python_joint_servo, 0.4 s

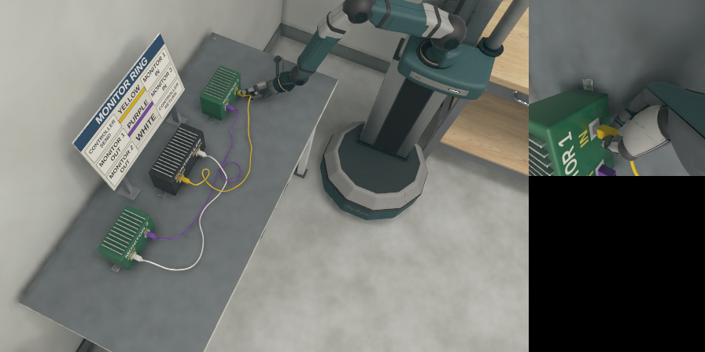R joints 64 66 95 -33 159, 362 -615 45, 63 -78 -4, -25 -15 -96, 2, tips 16 35 124, 16 60 125, 7 44 65. Torso joints 713. Base. Camera 1341 -137 1454, -43 -16 -89, -41 91 3
arm.servo_j([1.112, 1.150, 1.653, -0.581, 2.770])
arm.gripper.move(0.002)
arm.move_thumb(0.016, 0.035, 0.124)
arm.move_index(0.016, 0.060, 0.125)
arm.move_middle(0.007, 0.044, 0.065)
torso.move(0.713)
base.move(0.000, 0.000, 0.000)

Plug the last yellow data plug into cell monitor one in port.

arm.servo_j([1.116, 1.153, 1.642, -0.575, 2.769])
arm.gripper.move(0.000)
arm.move_thumb(0.019, 0.067, 0.109)
arm.move_index(0.022, 0.029, 0.110)
arm.move_middle(0.006, 0.043, 0.067)
